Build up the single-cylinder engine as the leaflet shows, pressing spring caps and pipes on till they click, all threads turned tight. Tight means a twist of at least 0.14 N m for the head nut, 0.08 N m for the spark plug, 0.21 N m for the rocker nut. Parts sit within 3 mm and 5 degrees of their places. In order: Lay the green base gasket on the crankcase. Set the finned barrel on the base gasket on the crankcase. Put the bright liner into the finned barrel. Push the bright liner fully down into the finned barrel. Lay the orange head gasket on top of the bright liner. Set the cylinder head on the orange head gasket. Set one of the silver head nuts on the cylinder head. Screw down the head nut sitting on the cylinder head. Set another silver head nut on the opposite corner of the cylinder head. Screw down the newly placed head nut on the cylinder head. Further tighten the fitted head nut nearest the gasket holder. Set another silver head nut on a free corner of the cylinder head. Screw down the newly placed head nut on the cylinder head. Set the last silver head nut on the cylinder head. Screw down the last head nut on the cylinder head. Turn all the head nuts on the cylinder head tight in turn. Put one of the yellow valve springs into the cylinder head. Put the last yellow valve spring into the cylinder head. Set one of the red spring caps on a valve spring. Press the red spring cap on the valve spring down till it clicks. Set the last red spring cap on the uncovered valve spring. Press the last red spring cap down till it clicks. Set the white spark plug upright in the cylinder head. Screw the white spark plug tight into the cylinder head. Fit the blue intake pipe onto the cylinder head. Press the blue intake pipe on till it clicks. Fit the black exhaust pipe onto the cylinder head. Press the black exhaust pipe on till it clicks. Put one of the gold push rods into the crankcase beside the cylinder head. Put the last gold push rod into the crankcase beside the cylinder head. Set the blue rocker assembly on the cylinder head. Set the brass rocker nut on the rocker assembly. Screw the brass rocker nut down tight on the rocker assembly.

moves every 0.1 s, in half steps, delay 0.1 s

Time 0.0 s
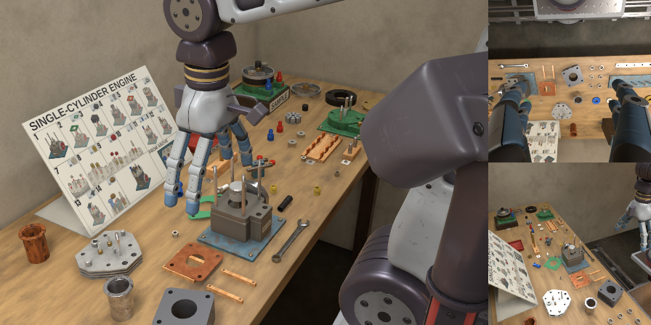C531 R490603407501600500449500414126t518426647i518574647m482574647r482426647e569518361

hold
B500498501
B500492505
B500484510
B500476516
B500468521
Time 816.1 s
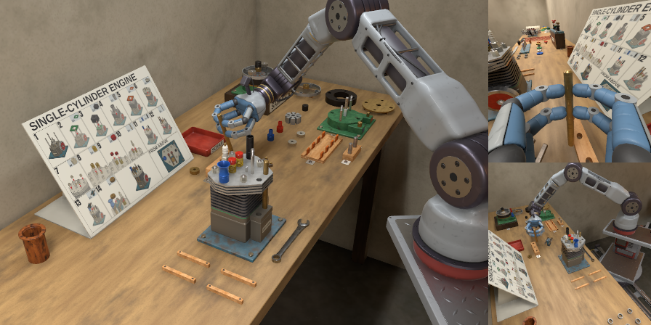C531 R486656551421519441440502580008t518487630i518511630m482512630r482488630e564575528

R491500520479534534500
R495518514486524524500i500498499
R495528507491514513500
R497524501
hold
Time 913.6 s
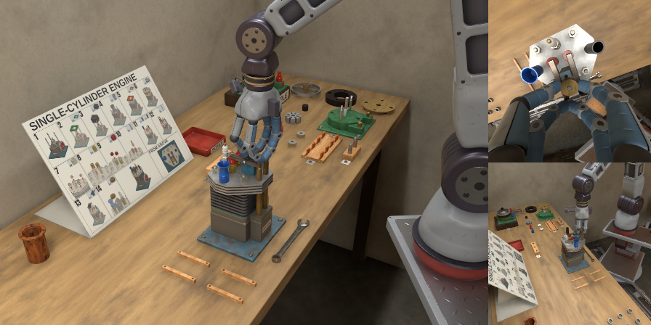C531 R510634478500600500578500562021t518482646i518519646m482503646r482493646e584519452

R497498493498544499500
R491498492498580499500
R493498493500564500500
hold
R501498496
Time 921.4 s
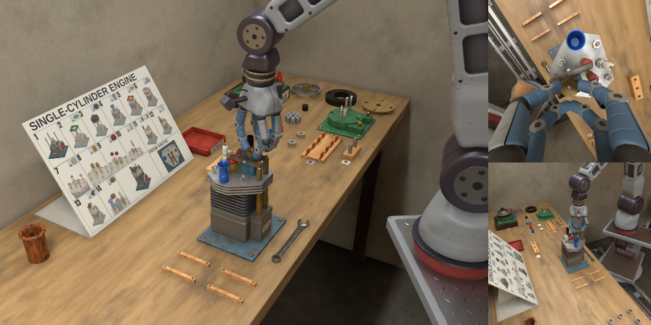C531 R511634483500600500453500588021t518482646i518519646m482505646r482495646e584519453

hold
hold
R505500493498548499500
R506500487498586499500i499468484
R505500489500570500500
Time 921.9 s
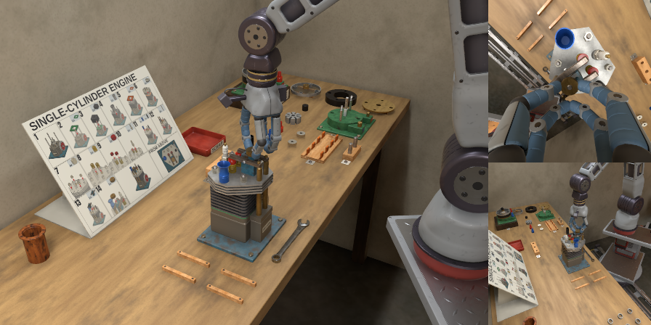C531 R511634482501600500482500598021t518482646i518519646m482505646r482495646e584519453

hold
R501500498
hold
R501500498500508500500i499468484
R498500492500548500500i499468484
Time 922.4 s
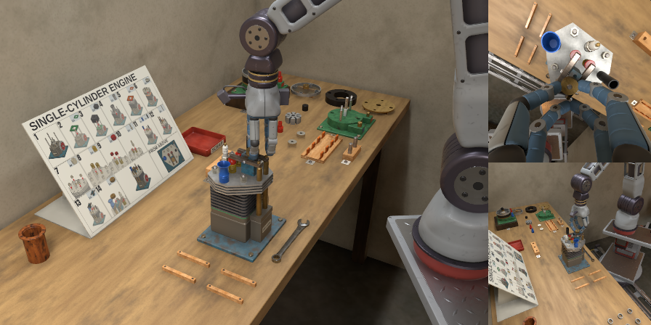C531 R511634482500600500496500600021t517482646i518519646m482505646r482495646e585519453

R499500487498582499500i498468484
R501500488498566499500i498468484
R505500493500528500500i498468484
Ri498468484
R501500498i498468484
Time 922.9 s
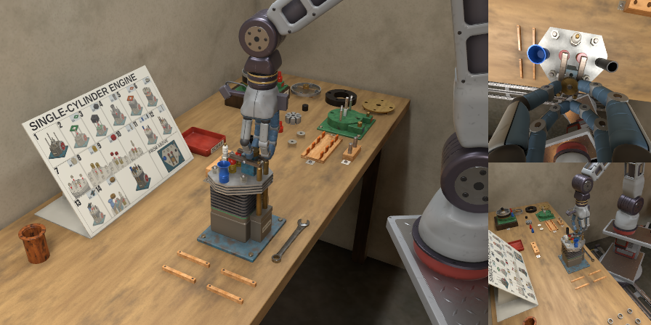C531 R511634480500600500535500594021t518482646i518519646m482505646r482495646e585519452

R501500498498508499500i498468484
R497500493498546499500i498468484
R494500488500580500500i498468484
R494500491500564500500i498468484
R495500497500528500500i498468484
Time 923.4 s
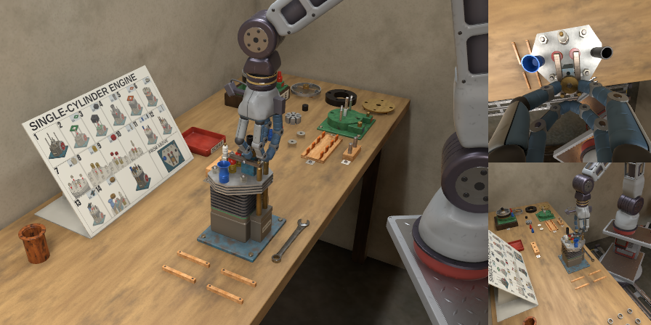C531 R511634478501600500568500573020t517482646i518519646m482505646r482495646e584519452

Ri498468484
Ri497468484
R493500503501508503500i497468484
R488500499501546503500i497468484
R485500497500582500500t502520491i497468484
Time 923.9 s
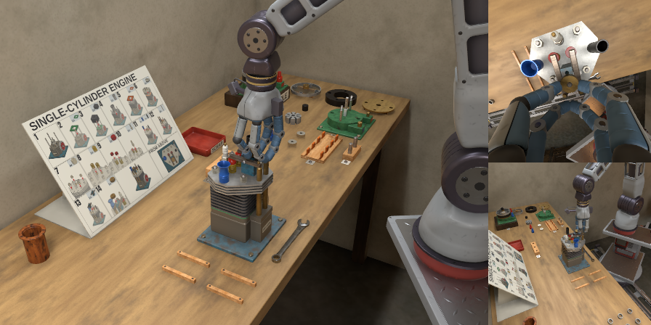C531 R510634478500600500579500562021t517482646i518519646m482505646r482495646e584519452

R491500496500566500500i497468484
R497500498500528500500i497468484
Ri497469484
Ri496469484
R497500505502508501500i496469484
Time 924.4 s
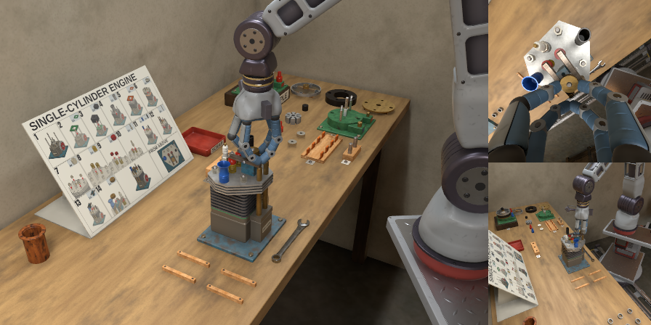C531 R509634476501600500593499536020t518482646i518518646m482505646r482495646e583519452

R491500503502546501500i496469484
R486500503500580500500i496469484
R488500504500566500500i496469484
Ri496469484
R499500502500506500500i496469484
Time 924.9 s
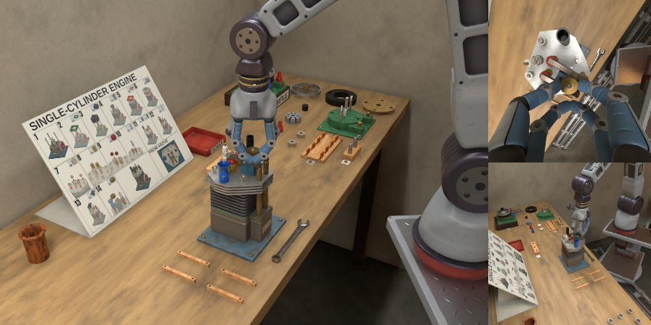C531 R507634476501600500600499496021t519481646i518518646m482505646r482495646e582520452

Ri496469485
Rt500516493i497476489m500476486r500524486
Rt500506498i499491497m500491496r500509496
Rt500499500i500500501m500500501r500500501
Ri500501500m500501500r500499500
Rt500499500
Ri500500499m500500499r500500499
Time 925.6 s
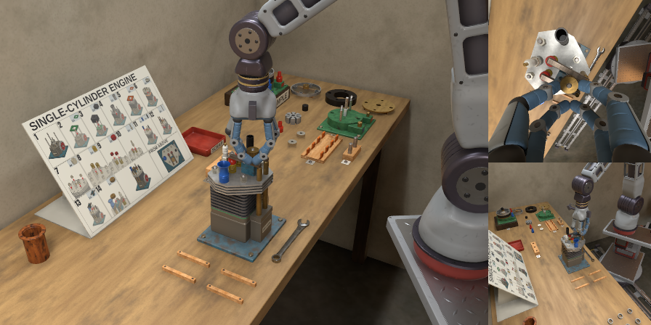C531 R507634477501600500600499495026t518479646i518521647m482507647r482493647e582520452

Rt500498499i500502499m500502499r500498499
Rt500493500i500506500m500508500r500492500
Rt500489500i500510500m500514500r500486500
Rt500493500i500507500m500516500r500484500
Rt500498500i500503500m500512500r500487500
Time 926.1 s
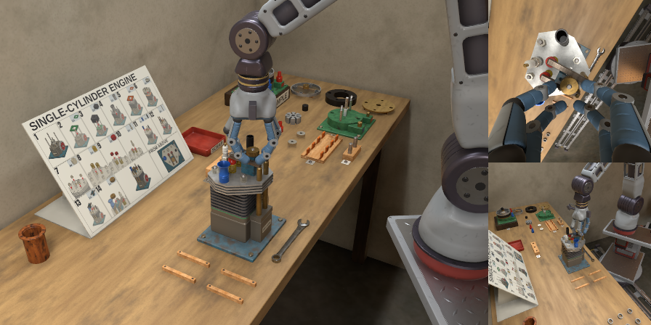C531 R507634477501600500600499495043t518469646i518529646m482521646r482480646e582520452

Rt500502500i500499500m500507500
Rt500503500i500497500
Rt500503500
Rt500503500
hold
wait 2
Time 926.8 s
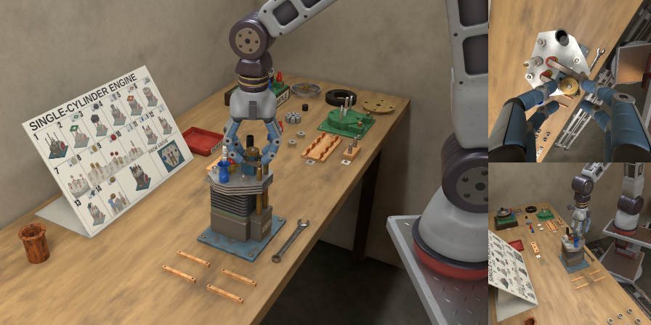C531 R507634477501600500600499495036t518474646i518526646m482525647r482474646e582520452

R503500499500482500500
R507500500500460500500
R511500502500428500500
R514500505500400500500
R516500509500386500500
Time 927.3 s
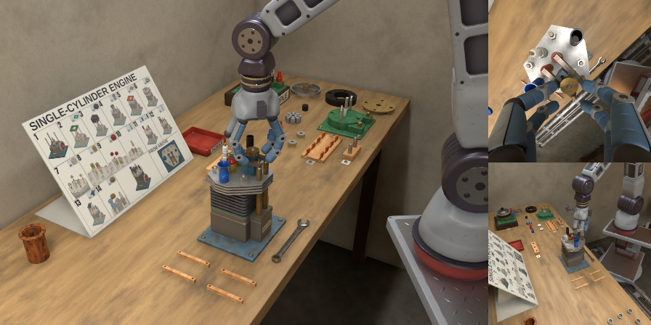C531 R509634477501600500591499542036t518474646i518526646m482525647r482474646e583519452

R514498512500382500500
R510500514500382500500
R509500516500382500500
R505500518500382500500
R500500517500382500500
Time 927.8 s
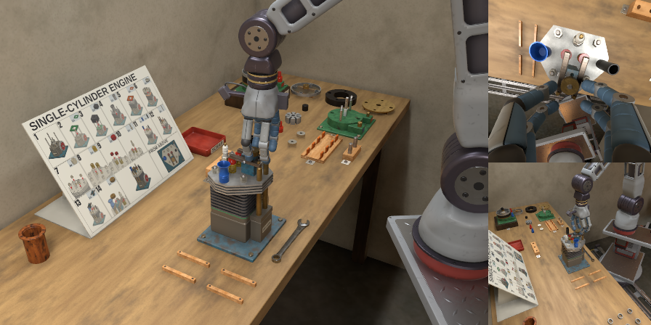C531 R512634481501600500508500600036t518474646i518526646m482525647r482474646e585519452

R496502517500382500500
R493500517500382500500
R490500515500382500500
R486500513500382500500
R484500509500382500500
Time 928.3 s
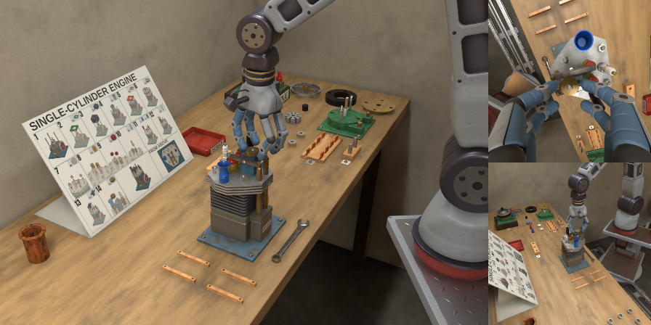C531 R509634485501600500412501547036t518474646i518526646m482525647r482474646e582520454

R484500506500390500500
R491500503500428500500
hold
hold
hold
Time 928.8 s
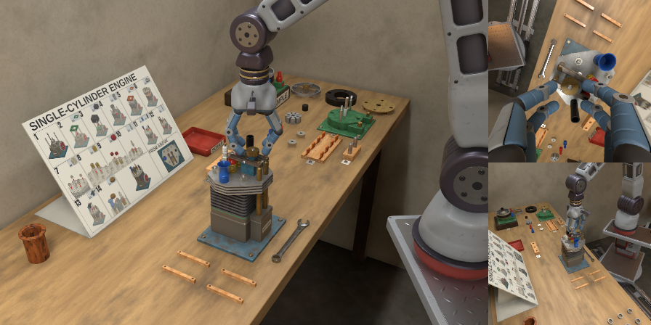C531 R507634486501600500400501506036t518474646i518526646m482525647r482474646e580520455

R500500500t500502500i500497500m500497500r500503500
R497500501t500504500i500496500m500495500r500505500
hold
Rt500504500i500496500m500495500r500505500
Rt500504500i500496500m500495500r500505500
Rt500499500i500496500m500495500r500505500
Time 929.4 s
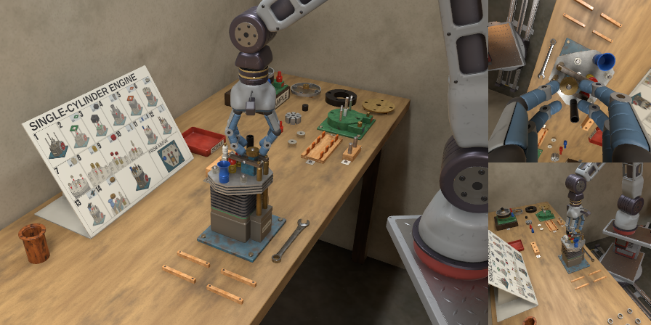C531 R507634486501600500400501507026t518479646i518521646m482518647r482481646e580520455

Ri500496500m500495500r500505500
Ri500501500m500495500r500505500
Rm500495500r500505500
Rm500495500r500505500
Rt500499500m500495500r500505500
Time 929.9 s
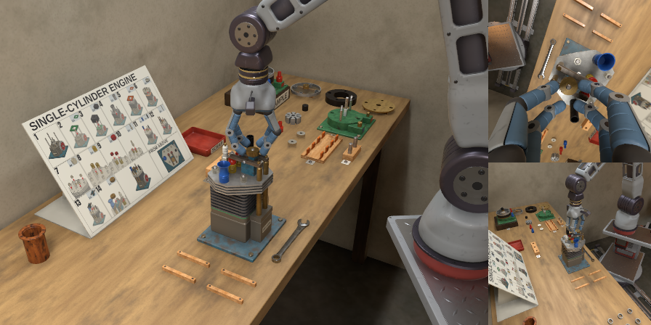C531 R507634486501600500400501507028t518477646i518521646m482512647r482487647e580520455

Rm500495500r500505500
Rm500495500r500505500
Rm500495500r500505500
Ri500499500m500499499r500501499
Rt500511497i500484495m500486493r500514493
R502500501500510500500t500501500i500498500m500497499r500503499
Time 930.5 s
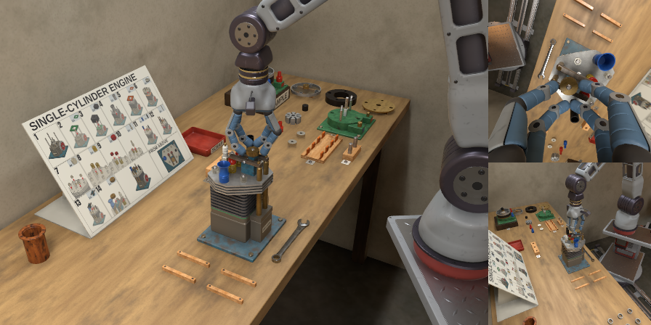C531 R507634486501600500400501507026t518478646i518520646m482506646r482493646e580520455

R507500500500546500500t500500501i500501501r500503501
R511498498500568500500t500507498i500488496m500488495r500512495
R508500498500548500500t500517493i500474488m500475485r500525485
R503500499t500523489i500465482m500467477r500533477
Rt500518492i500472486m500473482r500527482
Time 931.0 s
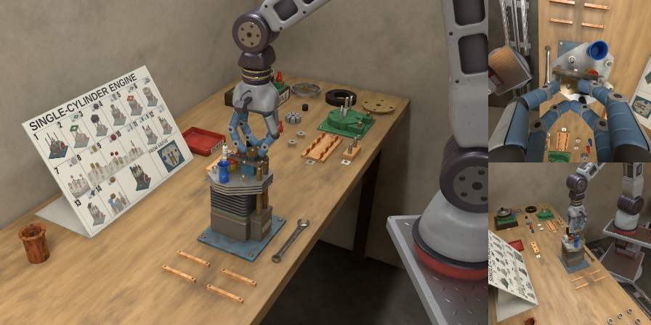C531 R509634486501600500408501540021t518480645i518518646m482505646r482495646e581520455

Rt500517493i500473487m500473484r500526484
R501498498500512500500t500521491i500468484m500469480r500530480
R507498497500546500500t500522490i500466482m500467478r500532478
R509498494499568502500
R508498496499550502500t501522490
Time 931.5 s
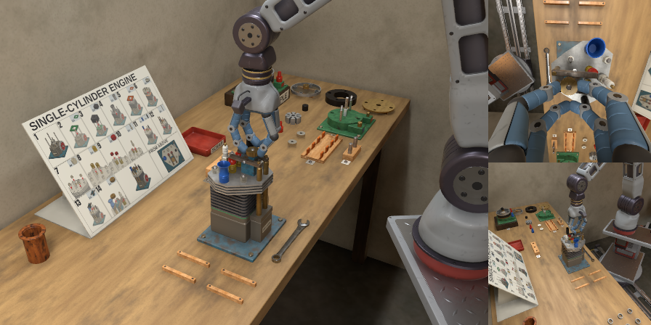C531 R509634485501600500418501558021t517481645i518518646m482505646r482495646e582520454

hold
R502500501
R500500500t501520492i500469485m500470481r500529481
R501500498500510500500t500522491i500467483m500468479r500531479
R505500493500546500500t500515495i500476490m500476487r500523487
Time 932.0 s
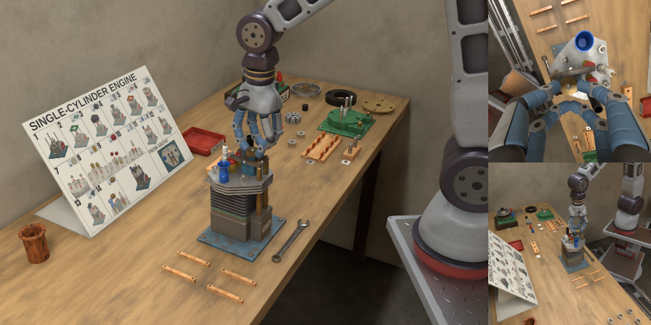C531 R510634485500600499428500570021t518481645i518518646m482505646r482495646e583519454

R507500490500568500500t500513495i499478491m500478488r500521488
R505500493500548500500t501516494i499475489m500475486r500524486
Rt501519492i499471486m500472482r500527483
Rt501521491i499468484m500469480r500530480
Rt500522490i499466482m500467478r500532478
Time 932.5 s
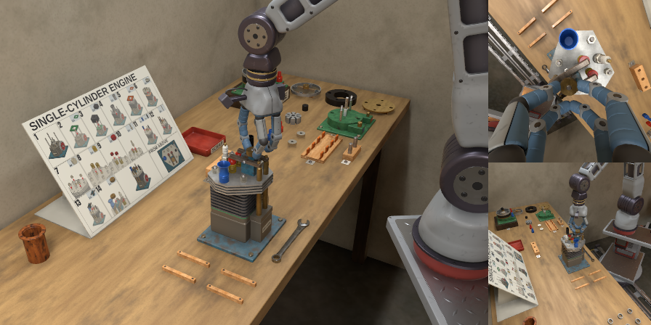C531 R511634483500600500455500589021t519481646i518518646m482505646r482495646e584519453

R503500499501512498500i499466482
R505500493500546500500i499466482
R507500490500568500500
R507500493498548499500
R507500497498518499500
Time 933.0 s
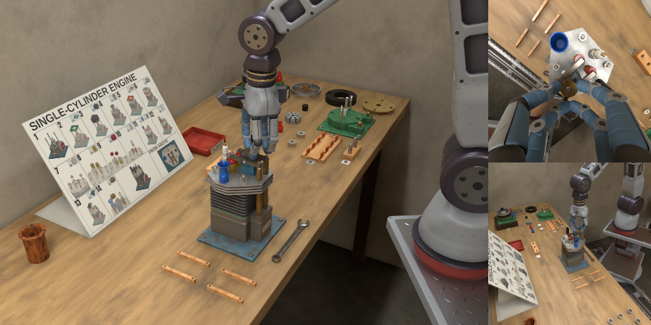C531 R511634482500600500487500599020t518481646i518518646m482505646r482495646e584519453

R503500499
hold
R501500498500512500500
R503500492500546500500
R502500489500568500500
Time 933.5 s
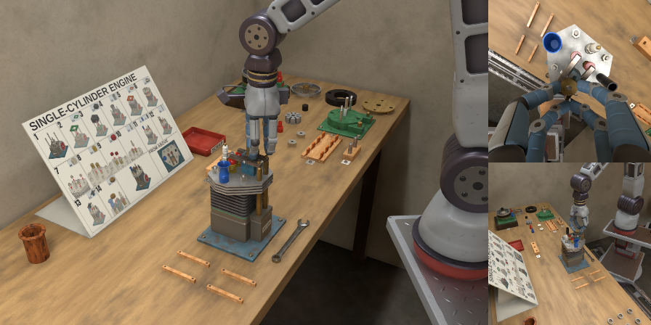C531 R511634482500600500496500600021t518481646i518518646m482505646r482495646e585519453

R504500491499548497500
R506500495499518497500
hold
hold
Rt500514494i499477490m500477487r500522487
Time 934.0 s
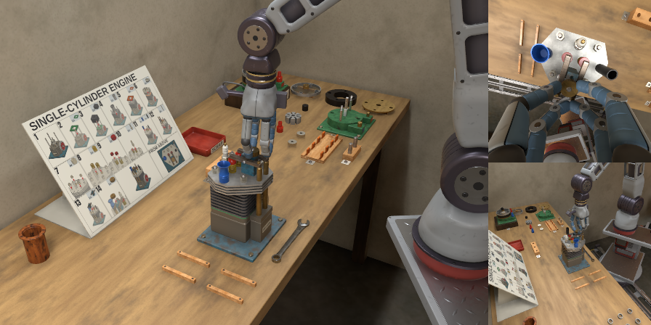C531 R510634481500600500523500597020t518481645i518517646m482505646r482495646e584519452

Rt500503499i500494499m500494498r500506498
Rt500499500i500501500m500501500r500499500
hold
Rt500499500r500500499
Ri500499499m500500499r500500499
Rt500497500i500502500m500503500r500497500
Rt500491500i500506499m500510500r500491500
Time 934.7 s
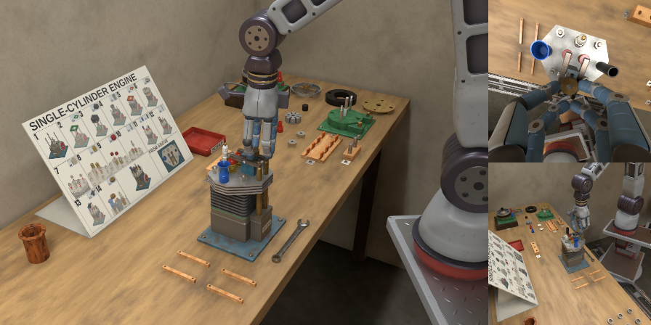C531 R511634480501600500524500597026t518479646i518521646m482508646r482492646e585519452

Rt500490500i500509499m500514500r500486500
Rt500494500i500506500m500516500r500484500
Rt500499501i500502501
Rt500502501i500499501
Ri500497500
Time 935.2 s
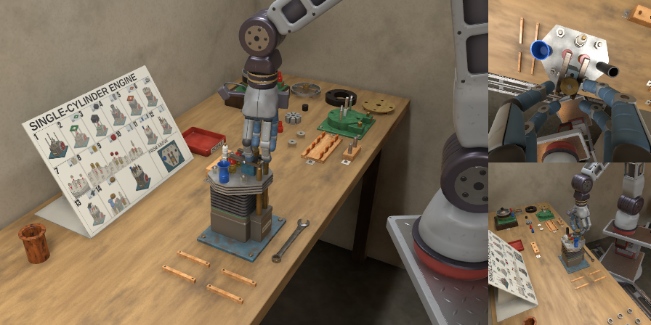C531 R511634480501600500523500597041t518471647i518528647m482525646r482475646e585519452

Rt500502500i500498500
Rt500503500
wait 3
R500502500t500501500
Rt500504500i500496500m500496500r500503500
R498502499t500505500i500495500r500504500
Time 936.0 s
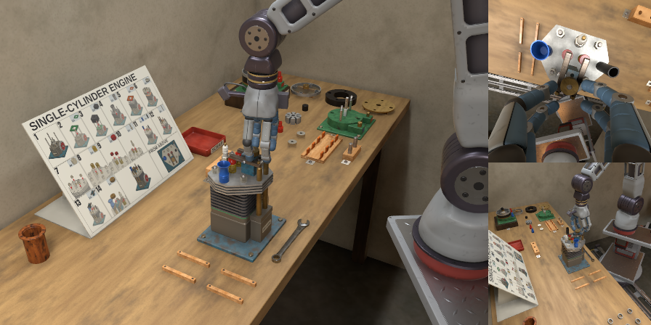C531 R511634480501600500523500597032t518477647i518524647m482524646r482476646e584519452

Ri500495500m500496500
Rt500501500i500499500m500499500r500501500
Rt500510497i500486496m500487496r500513496
Rt500515494i500479491m500479492r500520492
Rt500521491i500470486m500471487r500528487
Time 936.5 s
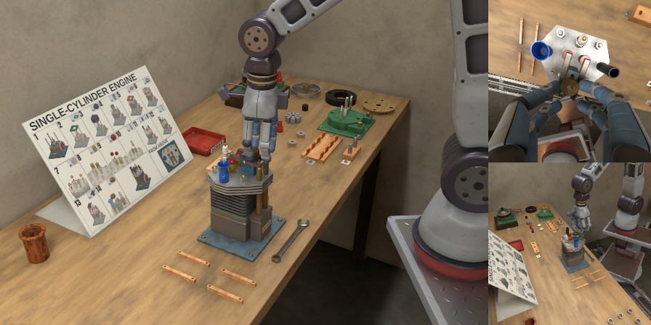C531 R511634480501600500523500597022t518482646i518520646m482513643r482487643e584519452

Rt500523489i500466482m500476487r500524487
Rt500524489i500465483m500482491r500519491
Rt500524489i500465482
hold
Rm500482490
hold
hold
R501498503
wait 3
R500498500500508500500
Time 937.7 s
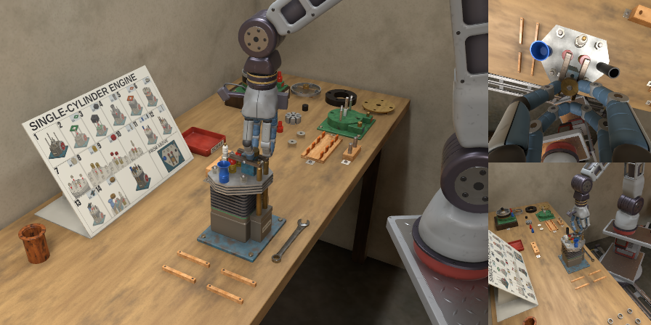C531 R511634480501600500523500597021t518482646i518519646m482505641r482495641e584519452

R498498499500514500500
R500498500500512500500
R500498500
hold
hold
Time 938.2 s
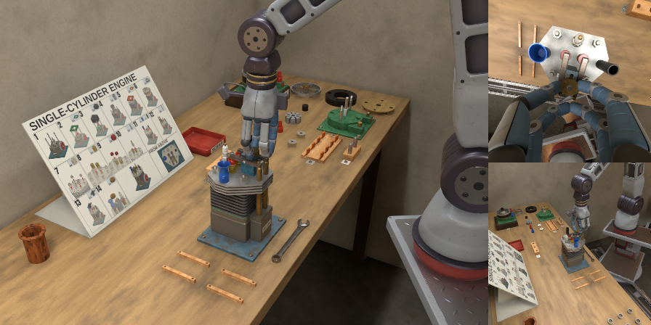C531 R511634480501600500530500595020t518482646i518519646m482505641r482495641e584519452

R500498500502508501500
R500498500502514501500
R500498500500512500500
R500498500
hold
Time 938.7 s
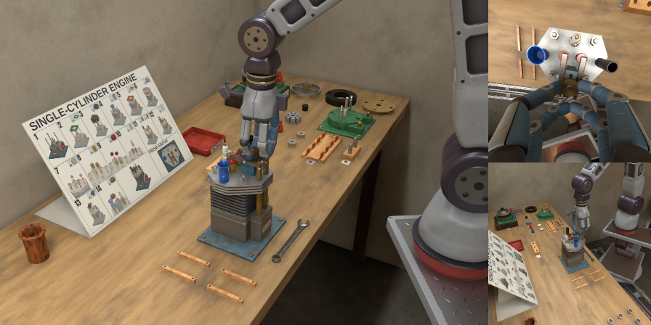C531 R511634480501600500536500593020t518482646i518518646m482505641r482495641e584519452

hold
R500498500500510500500
R498498499500516500500
R498498499501512503500
R500500500501506503500
hold
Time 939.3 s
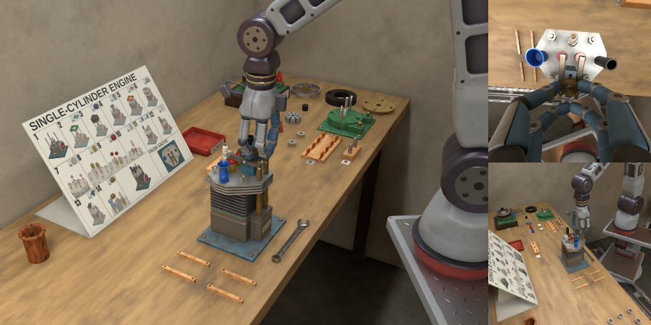C531 R511634480500600500542500591020t517482646i518519646m482505641r482495641e584519452

Rt501525488i499466483
hold
R500498500500508500500
R498498499500516500500
hold
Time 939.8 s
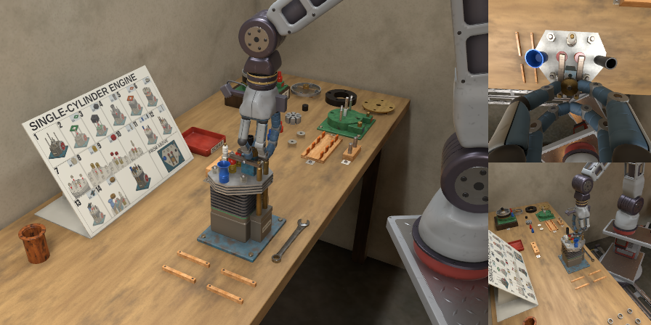C531 R511634479500600500548500588021t517482646i518519646m482505641r482495641e584519452

R500500500500506500500
hold
Ri499466483
Rt502529485i499461478m500476485r500523486
R500498500500506500500t502537478i499452467m500468476r500532476
R500498500500510500500t501538476i499451465m500467474r500533474
R503500499501512498500t500538476i499450464m500466473r500534474
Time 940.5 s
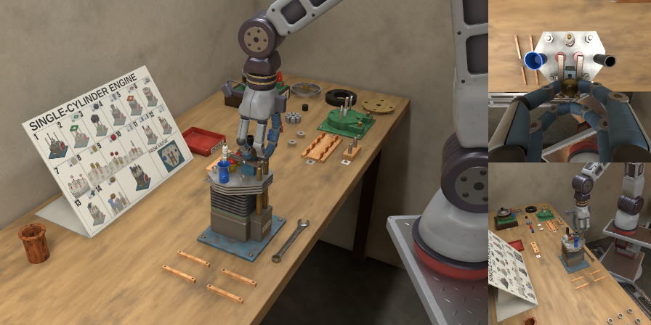C531 R510634480500600500551500586019t519483646i518518646m482505641r482495641e584519452

R504500498501510498500i499451464
Ri499451465m500466474
Ri499451465
R506498499498502499500
hold
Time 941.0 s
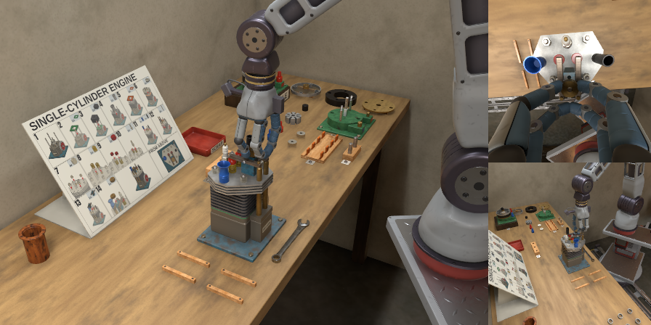C531 R510634479500600500555500584018t519484646i518518646m482505641r482496641e584519452

hold
R505500496500510500500
R503500495500518500500
R505500496500516500500
hold
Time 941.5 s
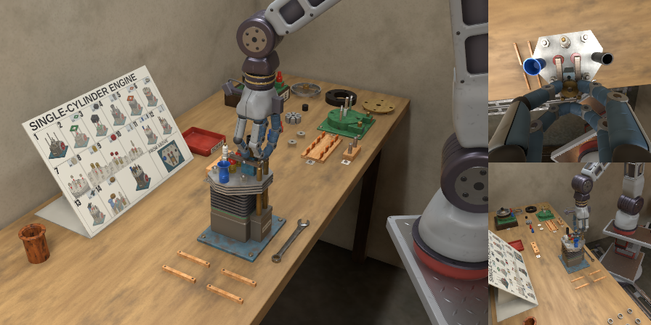C531 R510634479500600500561500579018t519484645i518518646m482505641r482496641e584519452

hold
R506500495499510497500
R507498493499520497500
R507500493
R509500494500508500500
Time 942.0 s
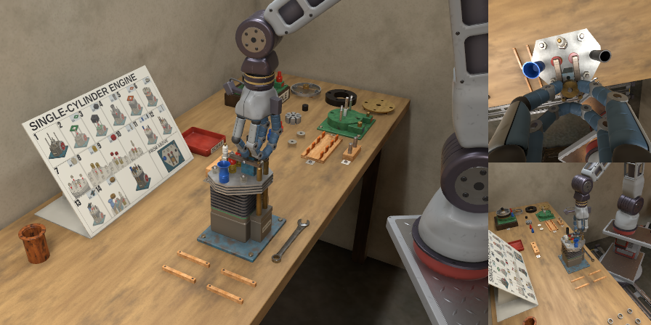C531 R509634479500600500568500573018t518484645i518518646m482505641r482496641e584519452

hold
hold
R508500491499512497500
R507500490498520499500
R508500491498516499500
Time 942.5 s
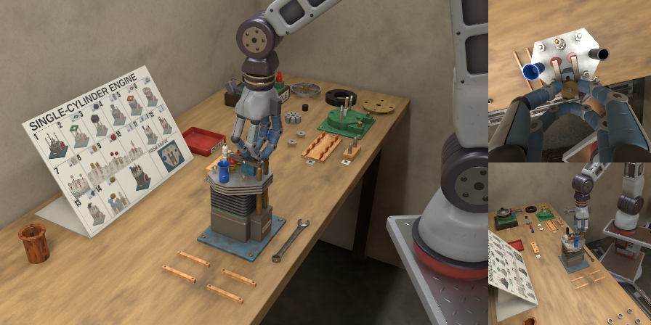C531 R509634479499600500572500569018t518484645i518518646m482505641r482496641e584519452

Ri500450463
R510500492499504497500
hold
hold
R508500491498514499500
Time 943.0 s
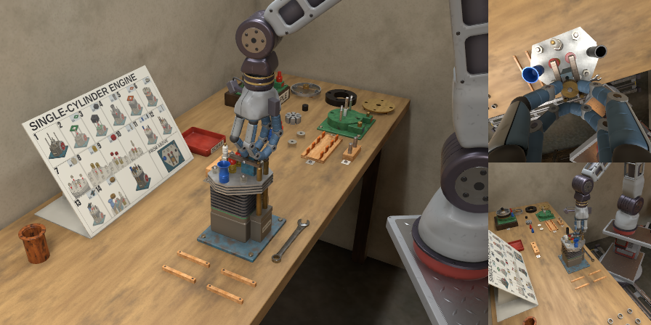C531 R509634479500600500574500567018t518484646i518518646m482505641r482496641e584519452

R507500490498522499500
hold
R508500491499508497500
hold
R508500491498504499500
